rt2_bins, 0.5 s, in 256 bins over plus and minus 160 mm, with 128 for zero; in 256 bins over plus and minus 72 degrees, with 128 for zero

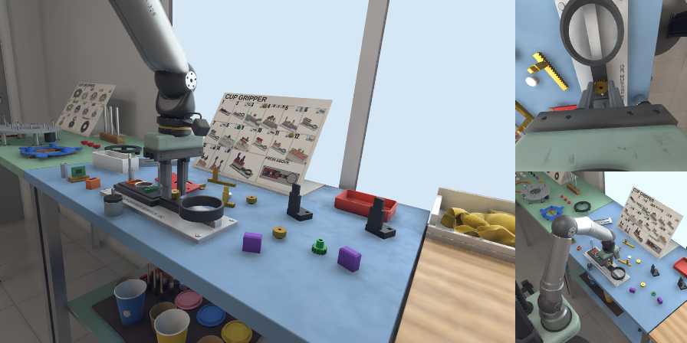R 464 90 49, -1 1 -100, -100 4 1, 25. Base. Camera 116 -368 246, 79 56 -25, 59 -80 8

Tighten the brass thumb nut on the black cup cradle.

0 128 128 128 128 128 109 163 128 128 128
